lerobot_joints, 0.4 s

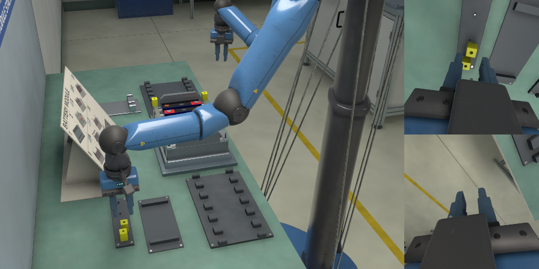R joints 48 6 105 0 -110 -134, 336 -499 117, 0 0 -100, 100 -8 0, 24. L joints 30 27 66 0 -92 -99, 526 472 67, 0 -1 -100, -93 -37 0, 31. Torso joints 832. Base. Camera 206 1384 895, 10 -84 -53, -99 -11 0
{"right_j1.pos": 48.0, "right_j2.pos": 5.5, "right_j3.pos": 104.8, "right_j4.pos": 0.2, "right_j5.pos": -110.5, "right_j6.pos": -133.5, "right_grip.pos": 25, "left_j1.pos": 30.1, "left_j2.pos": 26.7, "left_j3.pos": 65.7, "left_j4.pos": 0.3, "left_j5.pos": -92.5, "left_j6.pos": -98.6, "left_grip.pos": 33, "t1.pos": 831.7, "forward.pos": 0.0, "left.pos": 0.0, "turn_left.pos": 0.0}

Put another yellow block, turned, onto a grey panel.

{"right_j1.pos": 48.0, "right_j2.pos": 5.6, "right_j3.pos": 104.8, "right_j4.pos": 0.2, "right_j5.pos": -110.5, "right_j6.pos": -133.5, "right_grip.pos": 25, "left_j1.pos": 29.9, "left_j2.pos": 26.7, "left_j3.pos": 65.1, "left_j4.pos": -0.1, "left_j5.pos": -91.8, "left_j6.pos": -98.5, "left_grip.pos": 33, "t1.pos": 831.7, "forward.pos": 0.0, "left.pos": -0.1, "turn_left.pos": 0.0}
